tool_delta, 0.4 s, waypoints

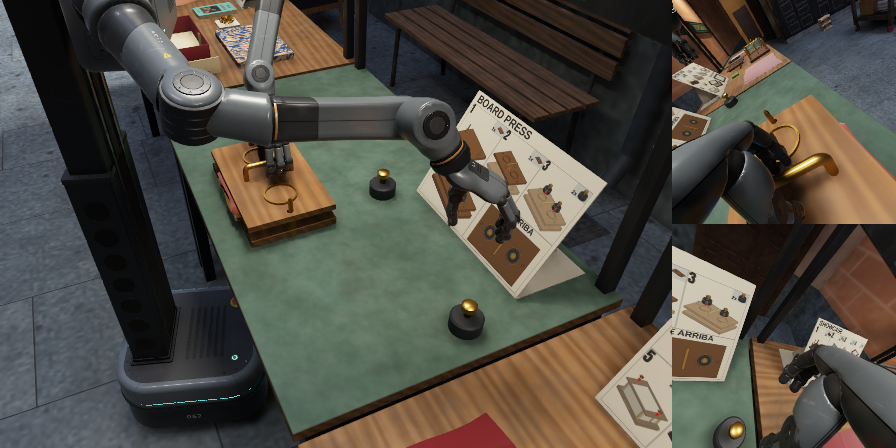R 241 626 739, 0 100 0, 97 0 -23, 64, tips 16 7 124, 27 87 125, 6 87 125, -16 87 121. L -179 803 1172, -10 99 -4, -48 -1 88, 43, tips 17 -17 123, 26 -76 125, 6 -77 125, -15 -77 121. Base. Camera 899, 0 65 76, 100 1 0

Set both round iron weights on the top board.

R500500504500500500499t500501500i500499500m500499500r500499500 L501500490500500500502t500500500i500499500m500499500r500499500 B500500500
